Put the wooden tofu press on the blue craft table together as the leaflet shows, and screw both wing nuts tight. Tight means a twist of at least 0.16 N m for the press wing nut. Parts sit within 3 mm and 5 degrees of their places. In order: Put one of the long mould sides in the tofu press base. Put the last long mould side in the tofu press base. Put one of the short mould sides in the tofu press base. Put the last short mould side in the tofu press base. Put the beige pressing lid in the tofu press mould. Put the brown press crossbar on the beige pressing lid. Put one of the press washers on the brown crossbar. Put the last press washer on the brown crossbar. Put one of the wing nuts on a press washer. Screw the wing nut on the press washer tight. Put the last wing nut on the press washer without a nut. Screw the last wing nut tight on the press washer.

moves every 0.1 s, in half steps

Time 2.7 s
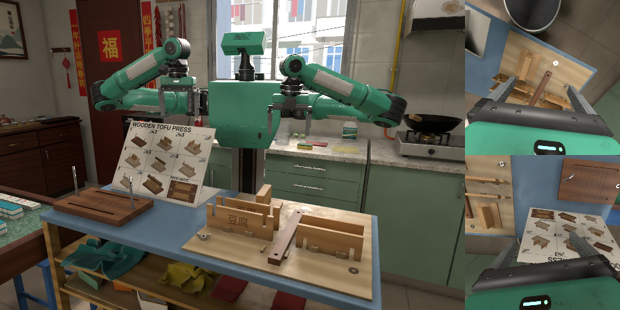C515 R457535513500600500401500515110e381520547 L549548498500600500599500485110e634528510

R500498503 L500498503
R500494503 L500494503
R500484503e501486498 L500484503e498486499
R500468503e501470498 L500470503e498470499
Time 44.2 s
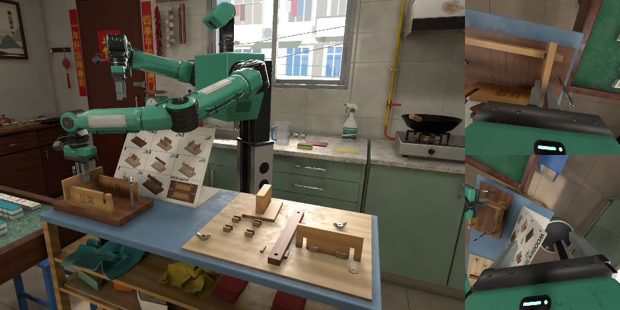C515 R386525574499600500479499598110e363480664 L371593505500600500408500540010e463531497

L502526501
L503522500
L503516500
L503510500
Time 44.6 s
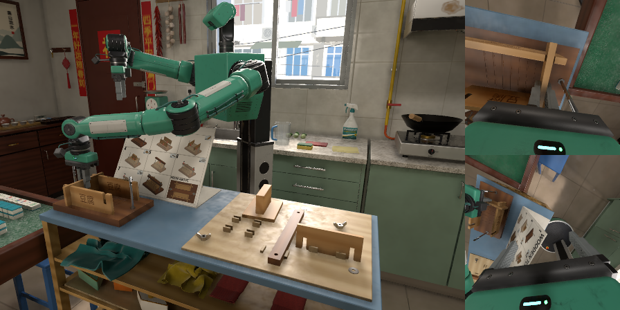C515 R386525574499600500479499598110e363480664 L371599505501600500409500540010e463533498

hold
hold
hold
L503500500500500500516
hold
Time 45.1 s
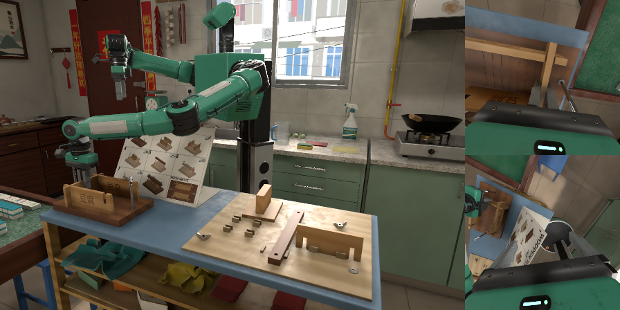C515 R386525574499600500479500598110e362480664 L371599505500600500409500540010e463534498

hold
L502498501
L500486503
L500468503
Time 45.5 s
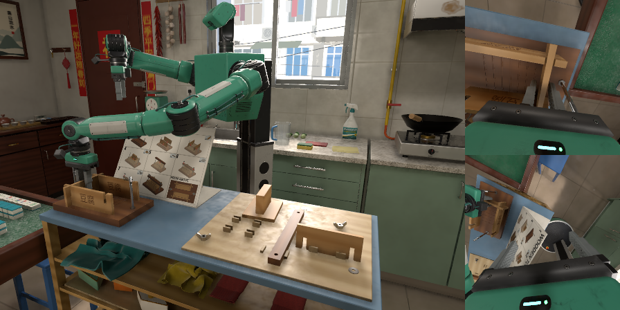C515 R386525574499600500479499598110e362480664 L371599505500600500409500540026e463533498

L509444502500498500500
L523420500500494500500
L546428495500486500504
L577466490500478500500
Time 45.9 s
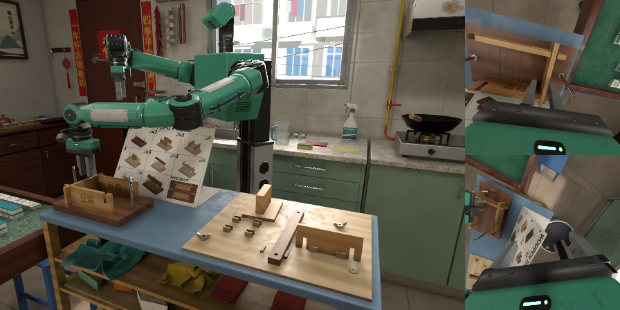C515 R385525574499600500479500598110e362479664 L373586505500600500407500537026e468528492

L600494487501476498500
L610502487501476498500
L614502488501476498500
L617504488501476498500
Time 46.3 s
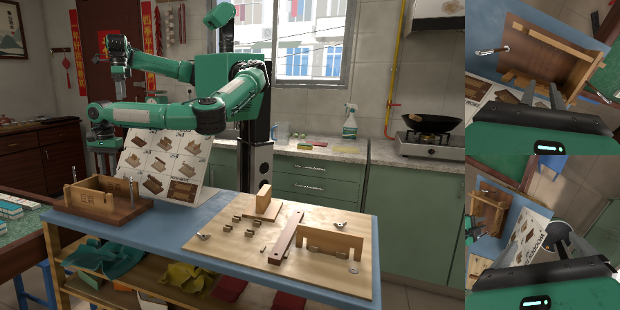C515 R386525574499600500479499598110e362480664 L397584501500600500402500518030e489530481

L620506487501478498500
L621508486500478500500
L619508484500476500500
L619508484501476498500
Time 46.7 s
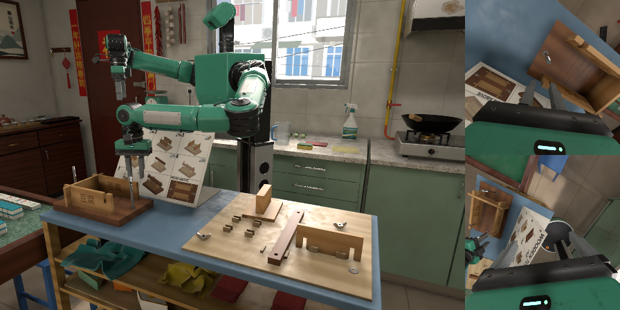C515 R386525574499600500479499598110e362480664 L422586497499600499400499501030e513529475

L616508485501476498500
L614506485501476498500
L612506481501476498504
L610504477501478498500
